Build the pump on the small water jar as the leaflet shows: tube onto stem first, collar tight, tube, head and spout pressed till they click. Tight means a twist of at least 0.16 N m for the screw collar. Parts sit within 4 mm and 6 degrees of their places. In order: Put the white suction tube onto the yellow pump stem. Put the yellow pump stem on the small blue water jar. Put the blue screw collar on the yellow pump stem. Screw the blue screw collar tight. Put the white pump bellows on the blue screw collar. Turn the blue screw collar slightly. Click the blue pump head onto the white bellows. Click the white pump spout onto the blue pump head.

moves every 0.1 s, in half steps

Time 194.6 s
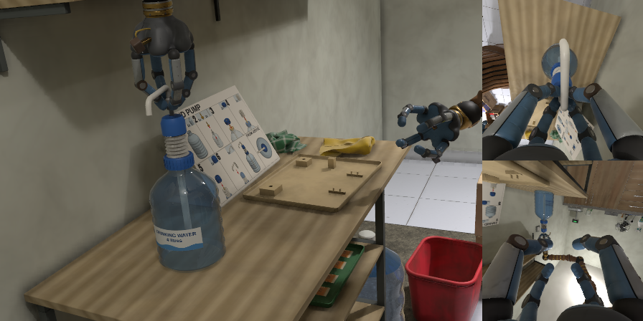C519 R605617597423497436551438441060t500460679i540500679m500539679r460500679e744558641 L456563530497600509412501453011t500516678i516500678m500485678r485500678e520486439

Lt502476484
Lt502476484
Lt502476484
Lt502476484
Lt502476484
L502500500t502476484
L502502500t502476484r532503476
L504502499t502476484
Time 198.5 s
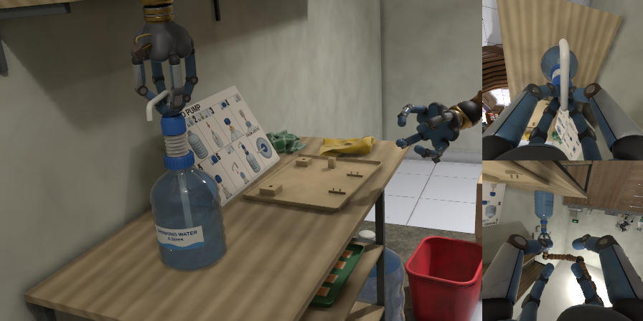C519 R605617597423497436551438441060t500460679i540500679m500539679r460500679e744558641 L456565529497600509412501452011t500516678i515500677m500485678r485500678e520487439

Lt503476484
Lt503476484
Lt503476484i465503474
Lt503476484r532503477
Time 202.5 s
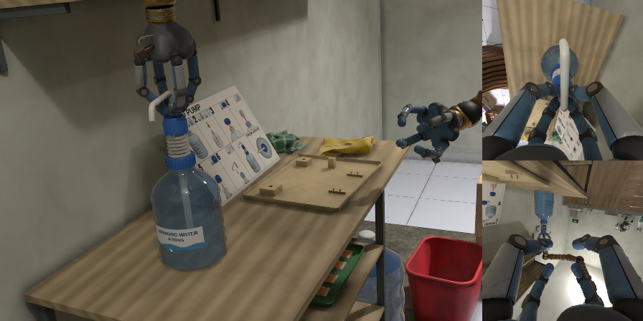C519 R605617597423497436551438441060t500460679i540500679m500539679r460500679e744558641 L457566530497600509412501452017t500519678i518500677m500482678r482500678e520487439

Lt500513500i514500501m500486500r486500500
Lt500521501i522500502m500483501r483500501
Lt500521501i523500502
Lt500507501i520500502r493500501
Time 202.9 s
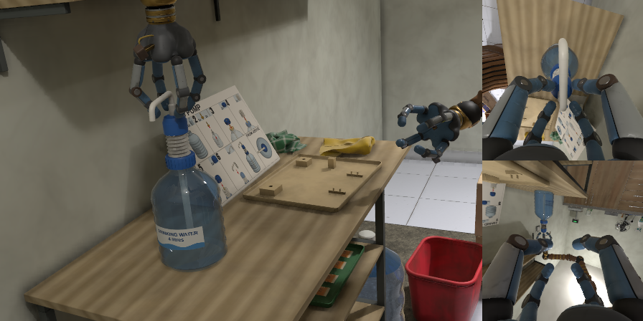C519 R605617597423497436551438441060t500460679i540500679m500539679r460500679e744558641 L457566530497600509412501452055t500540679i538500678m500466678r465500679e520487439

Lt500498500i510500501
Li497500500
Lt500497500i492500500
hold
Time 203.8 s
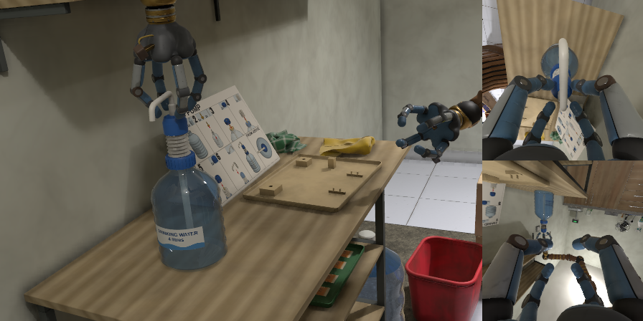C519 R605617597423497436551438441060t500460679i540500679m500539679r460500679e744558641 L457566530497600509412501452052t500536679i536500679m500464679r465500679e520487439

L504482501502500507500
L504474501502500509500
L505466503503500511500
L505462503503500513500
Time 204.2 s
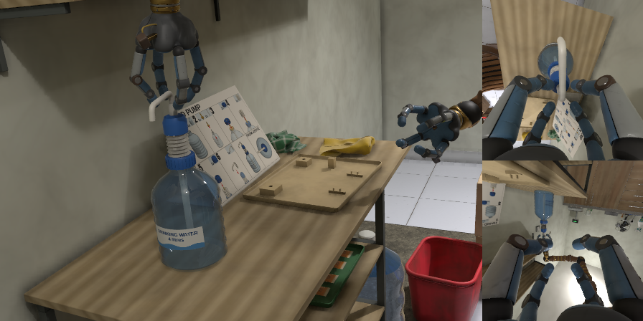C519 R605617597423497436551438441060t500460679i540500679m500539679r460500679e744558641 L457561531490599511412497452052t500536679i536500679m500464679r465500679e522486436

L506460499504500515500e513480479
L507456498506500518500
L507456496506500518500
L511460497506500516500
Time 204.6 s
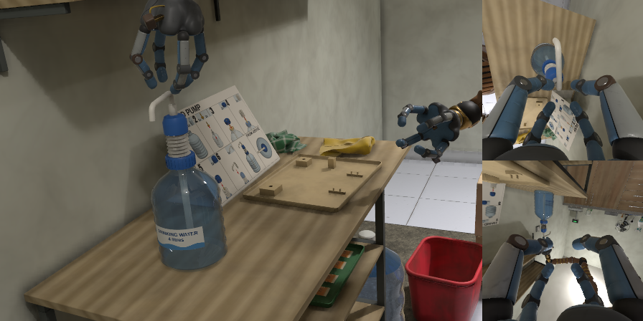C519 R605617597423497436551438441060t500460679i540500679m500539679r460500679e744558641 L457552530477596515413487452052t500536679i536500679m500464679r465500679e526482430

L527468490503500511500
L541474483502500507500
L553480478e531492466
L557488479501500502500e530488468
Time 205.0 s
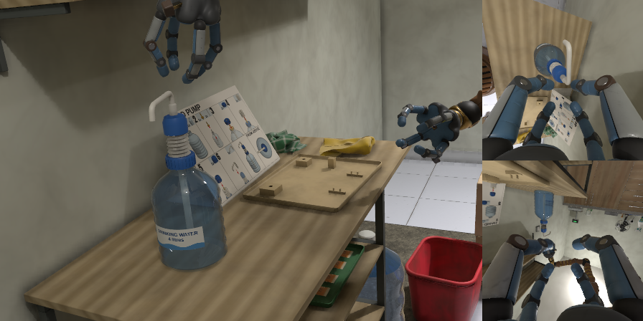C519 R605617597423497436551438441060t500460679i540500679m500539679r460500679e744558641 L467545526471594517414482452052t500536679i536500679m500464679r465500679e533480422

L556494483e527492474
L555496487499500498500e522500479
L554498490e519500482
L555500495
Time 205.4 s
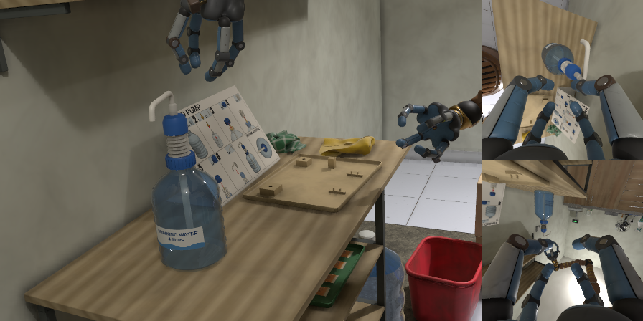C519 R605617597423497436551438441060t500460679i540500679m500539679r460500679e744558641 L478545523471594516414482451052t500536679i536500679m500464679r465500679e539479417

L557498495
L557496495499502496500
L558496498
L557496502
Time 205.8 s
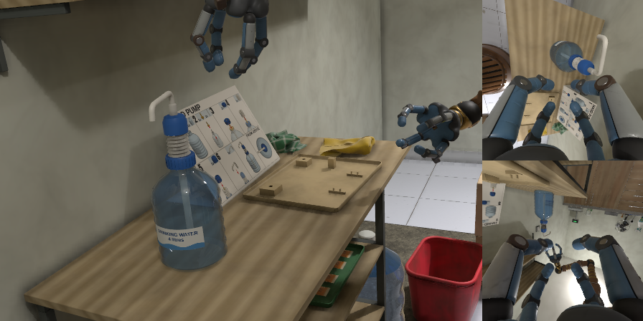C519 R605617597423497436551438441060t500460679i540500679m500539679r460500679e744558641 L491545523472595516414483452052t500536679i536500679m500464679r465500679e543479413

L553498503
L546498505499500498500
L538498505
L532498506500500498500
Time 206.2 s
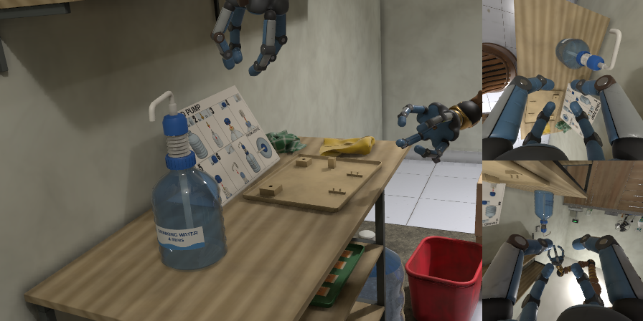C519 R605617597423497436551438441060t500460679i540500679m500539679r460500679e744558641 L500545524473595516414484452052t500536679i536500679m500464679r465500679e544479412

L522498503
L512498501
L506500499
hold
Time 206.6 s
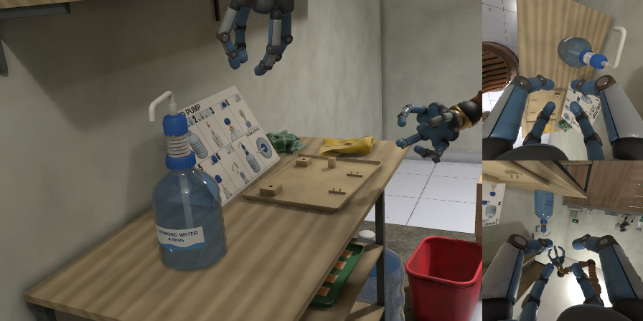C519 R605617597423497436551438441060t500460679i540500679m500539679r460500679e744558641 L502545524474595516414484452052t500536679i536500679m500464679r465500679e545480412

L504498501
hold
hold
hold
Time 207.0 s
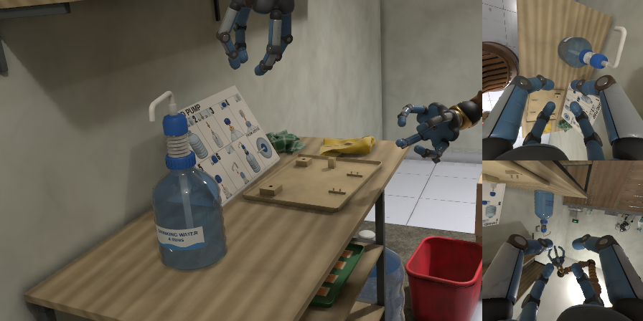C519 R605617597423497436551438441060t500460679i540500679m500539679r460500679e744558641 L502545524474595516414484452052t500536679i536500679m500464679r465500679e545480412

hold
hold
hold
hold
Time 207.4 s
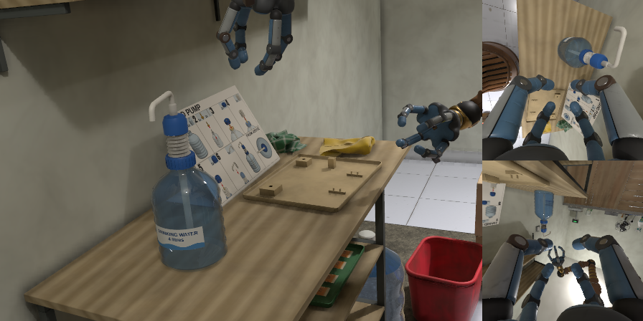C519 R605617597423497436551438441060t500460679i540500679m500539679r460500679e744558641 L502545524474595516414484452052t500536679i536500679m500464679r465500679e545480412

done
